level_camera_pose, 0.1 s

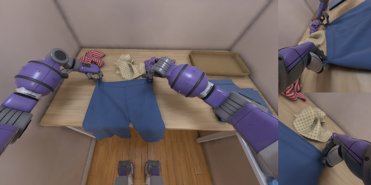R 66 496 418, 0 100 0, -20 0 98, 0, tips 16 41 122, 23 55 124, 6 54 123, -10 41 61. L -257 478 392, 0 100 0, -91 0 -42, 0, tips 17 -44 122, 24 -57 125, 6 -54 124, -10 -43 56. Base. Head 0 57. Camera 1313, 0 84 54, 100 0 0
R517624355500600500480500598000t500500500i500500500m500500500r500500500 L436619348500600500409500458000t500500500i500500500m500500500r500500500 B500500500 E500500

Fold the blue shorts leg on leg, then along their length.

Rt501515494i499491497m499494497r500501498 Lt500485493i498511495m499508496r500501501
